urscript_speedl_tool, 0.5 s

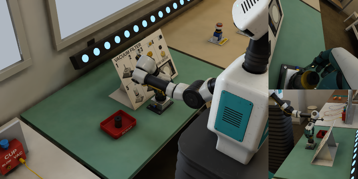R 136 1043 1326, 0 100 0, 88 0 47, 52, tips 13 15 124, 21 83 125, 3 81 126, -13 74 121, -28 76 109. Base. Camera 1161, 0 62 78, 100 0 0

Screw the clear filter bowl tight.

speedl(in_tool([-0.003, 0.001, 0.000, 0.00, 0.00, -2.10]), a=5)
rq_move(92)
set_thumb([0.002, -0.010, 0.000])
set_index([0.000, 0.002, 0.000])
set_middle([0.002, 0.006, 0.000])
set_ring([0.000, 0.020, 0.000])
set_little([0.001, 0.017, 0.000])
set_base([0.000, 0.000, 0.000])
